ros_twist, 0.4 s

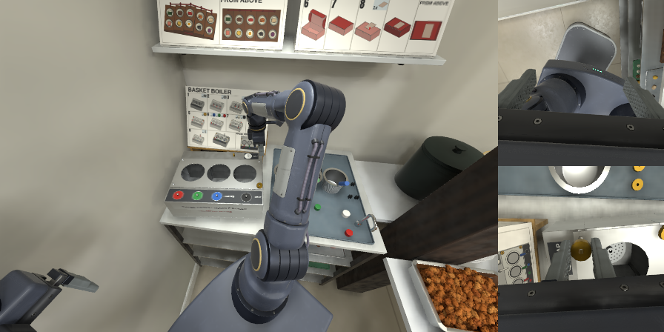R 381 -521 221, -13 -10 -99, -66 75 1, 25. L 251 156 381, 0 0 -100, 34 -94 0, 110. Base. Head -47 48. Camera 26 -58 765, 45 -49 -75, -73 -68 0

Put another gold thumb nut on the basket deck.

right_twist: {linear: {x: 0.017, y: 0.005, z: -0.101}, angular: {x: 0.00, y: 0.00, z: 0.00}}
right_gripper: {position: 0.000}
left_twist: {linear: {x: -0.001, y: 0.000, z: 0.000}, angular: {x: 0.00, y: 0.00, z: 0.00}}
left_gripper: {position: 0.110}
cmd_vel: {linear: {x: 0.000, y: 0.000}, angular: {z: 0.000}}
head: {pan: 0.00, tilt: 0.00}
